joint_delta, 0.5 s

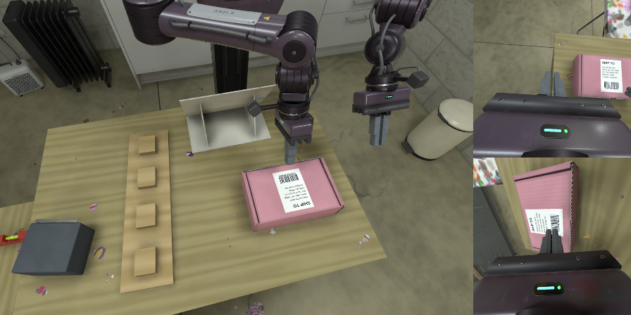R joints 94 9 -90 73 -81 -19 64, 619 2 134, 43 -2 -90, -90 2 -43, 1. L joints 112 48 -112 102 -57 -19 -40, 638 212 175, 64 -1 -77, -2 -100 0, 6. Torso joints 686. Base. Camera 888 -204 668, -49 12 -86, 22 97 1

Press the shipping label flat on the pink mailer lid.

R714630393738508682621576 L497502498502505497499576 T503 B500500500
